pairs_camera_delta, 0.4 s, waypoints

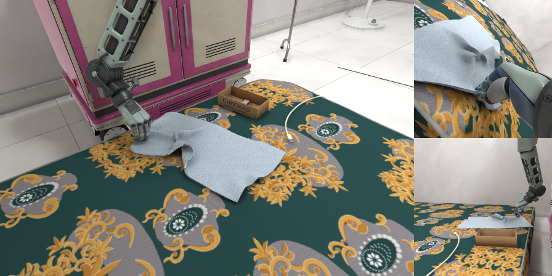R -192 -10 786, 7 79 61, 76 35 -55, 0, tips 9 31 105, 18 39 104, 3 44 107, -10 38 102, -23 39 92. Camera 507, -3 -77 -64

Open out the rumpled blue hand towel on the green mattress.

position x=+0 y=+0 z=+0 rotation rx=+0.0 ry=+0.1 rz=+0.0 grip=+15 thumb thumb_x=+4 thumb_y=-10 thumb_z=+0 index index_x=+0 index_y=+19 index_z=+2 middle middle_x=+1 middle_y=+14 middle_z=-1 ring ring_x=-1 ring_y=+23 ring_z=+2 little little_x=-1 little_y=+23 little_z=+1
